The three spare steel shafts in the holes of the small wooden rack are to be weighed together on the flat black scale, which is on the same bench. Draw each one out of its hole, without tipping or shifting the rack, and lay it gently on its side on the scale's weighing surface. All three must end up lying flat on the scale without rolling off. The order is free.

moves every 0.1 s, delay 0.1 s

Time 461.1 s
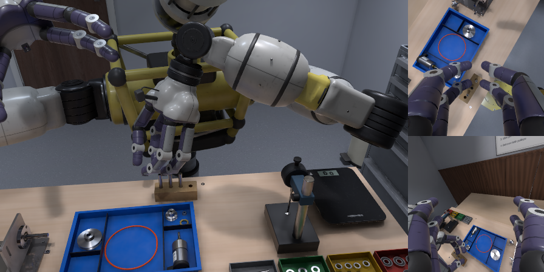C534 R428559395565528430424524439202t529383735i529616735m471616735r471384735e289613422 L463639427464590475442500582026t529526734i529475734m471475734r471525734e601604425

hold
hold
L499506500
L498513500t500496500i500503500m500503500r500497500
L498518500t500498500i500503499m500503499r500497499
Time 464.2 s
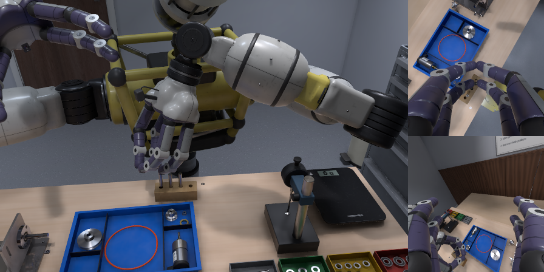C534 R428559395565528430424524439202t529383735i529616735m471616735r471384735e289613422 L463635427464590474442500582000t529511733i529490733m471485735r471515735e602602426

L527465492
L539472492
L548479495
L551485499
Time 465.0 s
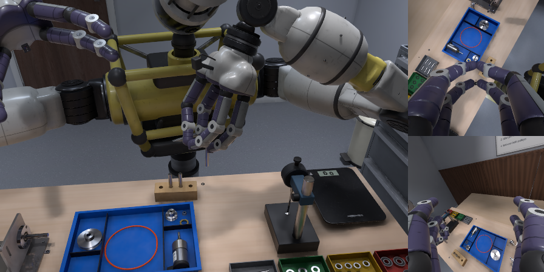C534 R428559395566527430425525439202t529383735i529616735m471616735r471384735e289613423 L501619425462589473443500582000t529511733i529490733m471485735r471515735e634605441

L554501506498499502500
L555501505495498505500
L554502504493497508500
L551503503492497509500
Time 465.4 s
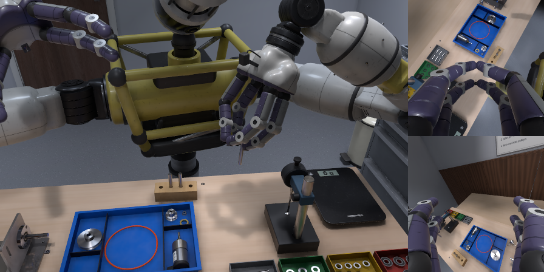C534 R428559395566527430425525439202t529383735i529616735m471616735r471384735e289614423 L524618427455582465441501580000t529511733i529490733m471485735r471515735e657618458

L549504502492497510500
L548504501492497510500
L544505500493497509500
L538506500494497507500
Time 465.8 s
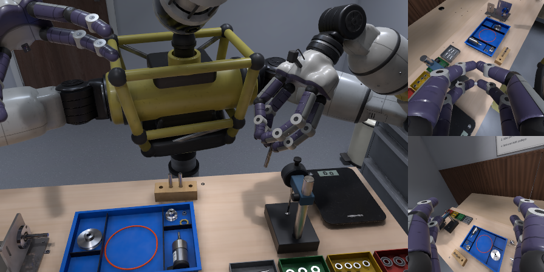C534 R428559395566527430425525439202t529383735i529616735m471616735r471384735e289614423 L543619427445569453437502578000t529511733i529490733m471485735r471515735e677638486

L533505500494497507500
L530504499494498506500
L527505499495498505500
L521505500497498504500e512510549
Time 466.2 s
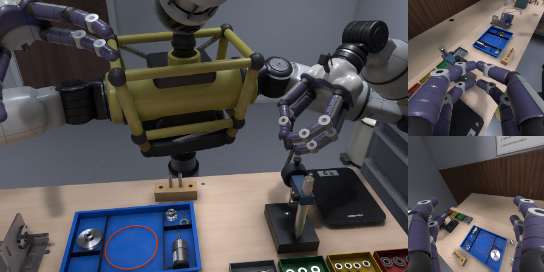C534 R428559395566527430425525439202t529383735i529616735m471616735r471384735e289614423 L556620427440559446435503576000t529511733i529490733m471485735r471515735e685649512

L517504499497498504500e511501551
L517503500497498504500e509498551
L518504500497498504500
L518504500496499504500
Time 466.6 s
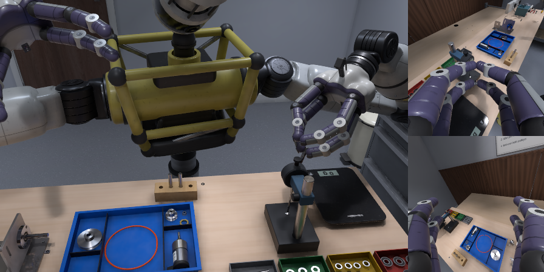C534 R428559395566527430425524439202t529383735i529616735m471616735r471384735e289613423 L564621426438552442433502574000t529511733i529490733m471485735r471515735e689650533

L516505500496499504500
L513505500497498503500
L510504500498499502500
L509504501498499502500e498505521
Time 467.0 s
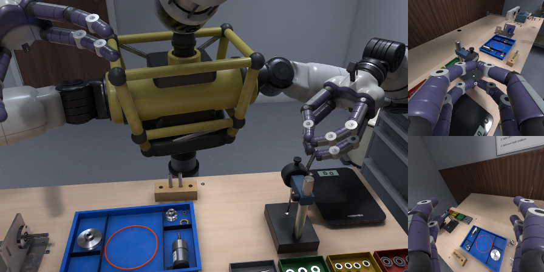C534 R428559395566527430424525439202t529383735i529616735m471616735r471384735e289613423 L569623426436546439432502574000t529511733i529490733m471485735r471515735e689651549

L511504501498499503500e496513517
L510504501498499503500e495521511
L510505500498499502500e494526505
L510505500498499502500e492530502
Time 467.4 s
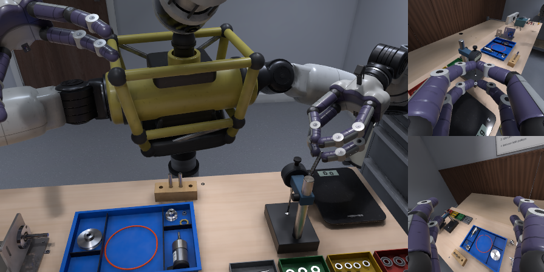C534 R428559395566528430425525439202t529383735i529616735m471616735r471384735e289613423 L574625426434542437431502573000t529511733i529490733m471485735r471515735e687660554

L509504501498499502500e491532499
L510505501498498502500e489535498
L512510502497498503500
L514514505496499504500
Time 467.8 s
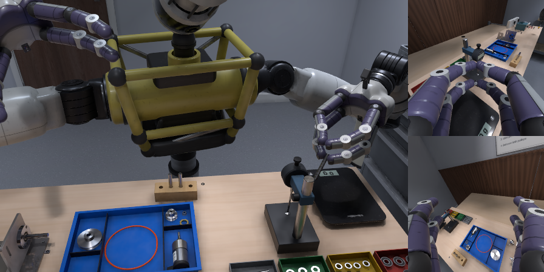C534 R428559395566528430425525439202t529383735i529616735m471616735r471384735e289613423 L578627427434536434430502571000t529511733i529490733m471485735r471515735e681678554

L515517506496499505500
L515517506496498505500
L513521508496498505500
L511528511497498505500
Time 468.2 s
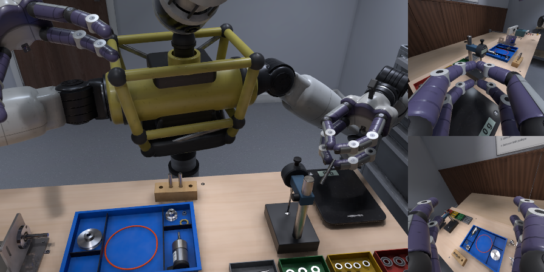C534 R428559395566528430425525439202t529383735i529616735m471616735r471384735e289613423 L585634430433525431428501570000t529511733i529490733m471485735r471515735e666703560

L507530510498499504500
L503525506499499502500
L501516503
L500507501
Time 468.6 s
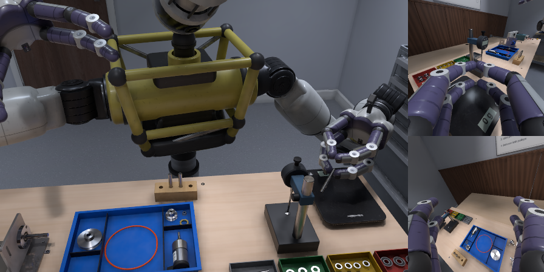C534 R428559395566528430424524439202t529383735i529616735m471616735r471384735e289613422 L588644433433519429427500569000t529511733i529490733m471485735r471515735e651719568

hold
hold
hold
L502506502
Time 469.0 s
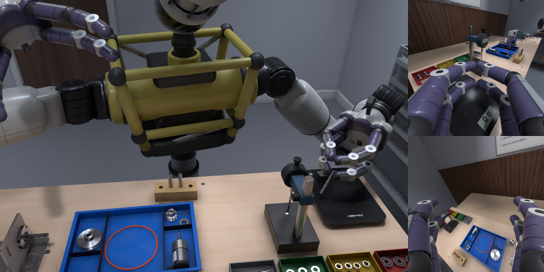C534 R428559395565528430424524439202t529383735i529616735m471616735r471384735e289613422 L588645433433521429427500569000t529511733i529490733m471485735r471515735e652718568

L504512505
L505514507500501500500
L505514507
L505514506
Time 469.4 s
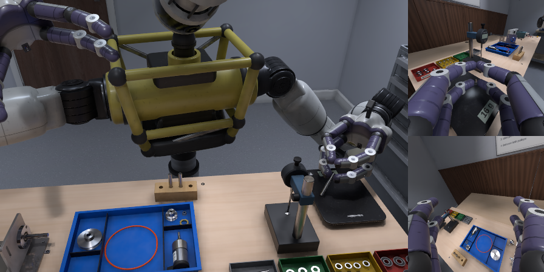C534 R428559395565528430424524439202t529383735i529616735m471616735r471384735e289613422 L590650436432520429428500569000t529511733i529490733m471485735r471515735e646723572

L505513505
L503512503
L502510502
L501505501t500499499i500503498m500508497r500492497
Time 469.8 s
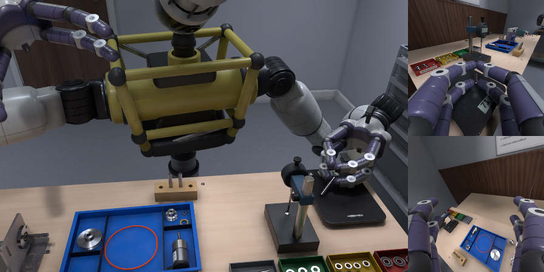C534 R428559395565528430424524439202t529383735i529616735m471616735r471384735e289613422 L591655437432520429428500569000t529511733i529490733m471485735r471515735e640726575

L501502500t500505501i500496500m500501499r500500499
Lt500509501i500490501m500495500r500505500
L500501500t500509501m500495499r500506499
Li500493501m500495500r500506500
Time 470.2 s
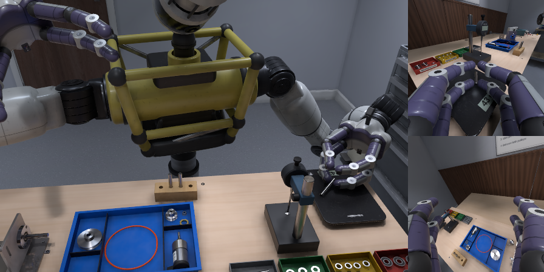C534 R428559395565528430424524439202t529383735i529616735m471616735r471384735e289613422 L591656437432521430428500569011t529519734i529482734m471481734r471519734e640726575

Lt500502500r500503500
Lm500499500
L500498500r500499500
L500490500e510492498
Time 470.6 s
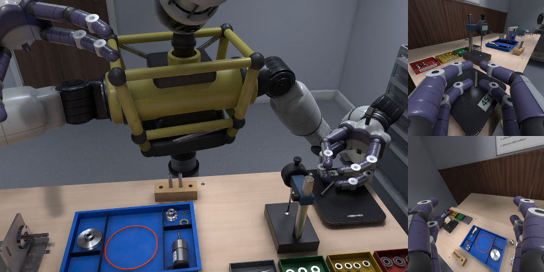C534 R428559395565528430424524439202t529383735i529616735m471616735r471384735e289613422 L591656437432521430428500569016t529521734i529479734m471479734r471521734e641726575

L500480499t500505500i500495500m500495500r500504500
L498468495501500498500r500505500
L495462491503501496500
L490465489504501494500
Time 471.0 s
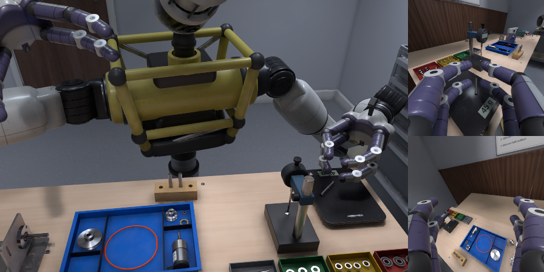C534 R428559395565528430424524439202t529383735i529616735m471616735r471384735e289613422 L590644435433525430428500570025t529526734i529475734m471475734r471525734e656714568

L485471489505502494500
L483475490505502494500
L484480492504502495500
L484486496502501496500
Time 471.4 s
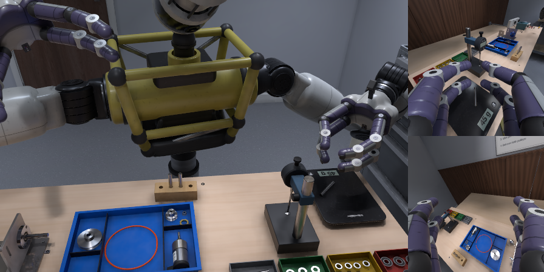C534 R428559395565528429424524439202t529383735i529616735m471616735r471384735e289613422 L584633431434538435430501571026t529526734i529475735m471474734r471526734e677685560

L484491498502501497500e518460497
L484492498502502497500
L484492498502502497500
L483493498502502497500
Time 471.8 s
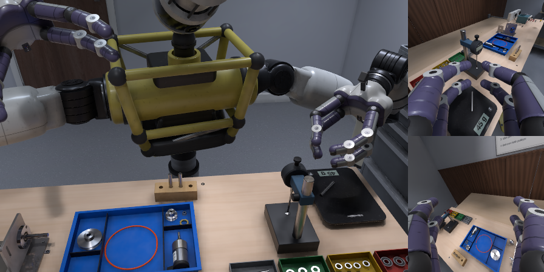C534 R428559395565528429424524440202t529383735i529616735m471616735r471384735e289613422 L577630430436545438431502572026t529526734i529475735m471474734r471526734e685664559

L484493499502502497500
L487494499502501498500e507466496
L489496499501501499500
L491498500501501499500
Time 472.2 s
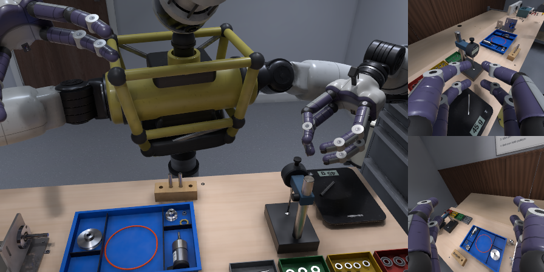C534 R428559395565528429424524439202t529383735i529616735m471616735r471384735e289613422 L572628430438551440432502573026t529526734i529475735m471474734r471526734e689646558

L491498500501502499500
L490497499502501499500
L490498499502501498500
L490498500502501498500
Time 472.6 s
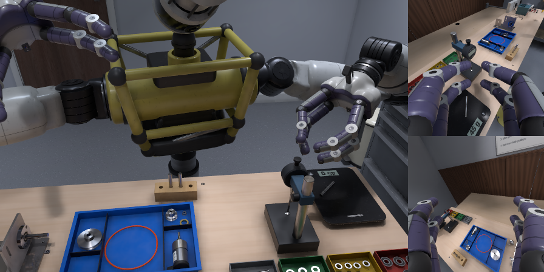C534 R428559395565528430424524439202t529383735i529616735m471616735r471384735e289613422 L568627430438554442433502574026t529526734i529475735m471474734r471526734e690645549

L490498500502501498500
L490498499502501498500e498508466
L490498499502501498500e497508465
L490498500502501498500e496506466
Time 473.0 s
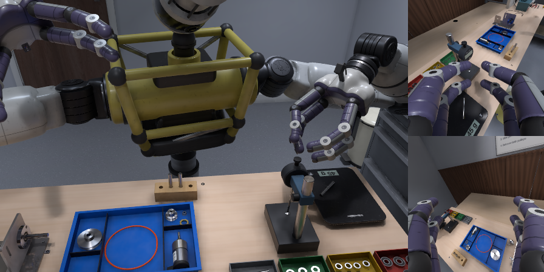C534 R428559395565528430424524439202t529383735i529616735m471616735r471384735e289613422 L564626430440557445433502575026t529526734i529475735m471474734r471526734e689648535

L485497500503502496500e494506451
L478497500504502495500e489500437
L473498499506502494500
L472498500506502493500
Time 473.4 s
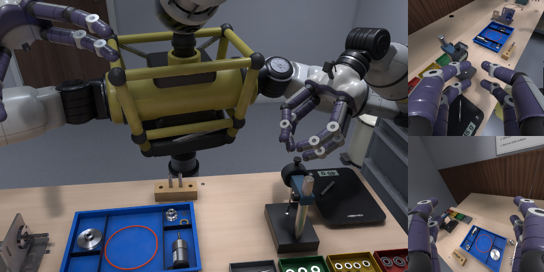C534 R428559395565528429424524440202t529383735i529616735m471616735r471384735e290613422 L555626430442564449435502576026t529526734i529475735m471474734r471526734e685648512

L470497501506502492500
L466499501507502492500
L462500500508503491500
L459501499508503491500
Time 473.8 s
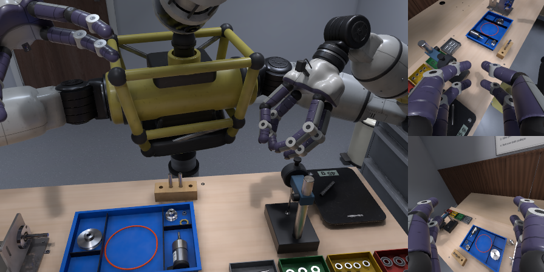C534 R428559395565528429424524440202t529383735i529616735m471616735r471384735e290613422 L541626431450576458438502578026t529526734i529475735m471474734r471526734e675635483

L456502499508503490500
L453503498508503490500
L449505497508503491500
L446507496507503492500
